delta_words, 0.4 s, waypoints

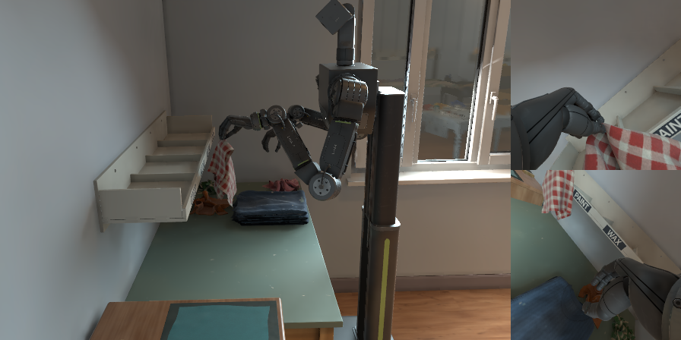R 63 545 1969, -13 99 -5, -94 -14 -30, 30, tips 12 18 104, 18 61 105, 3 61 105, -10 61 102, -23 63 92. L -123 375 1550, -66 75 0, 75 66 1, 0, tips 13 -32 106, 17 -45 106, 3 -42 106, -11 -39 102, -23 -40 92. Base. Camera 867, -1 31 95, 100 2 0

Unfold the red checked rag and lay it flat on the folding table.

R right 1 near 1 tipaway 0 open 1t500500500i500500500m500500500r500500500 L right 1 near 1 tipaway 0t501481493i500510497m501506497r500500500l500500500 B457599502
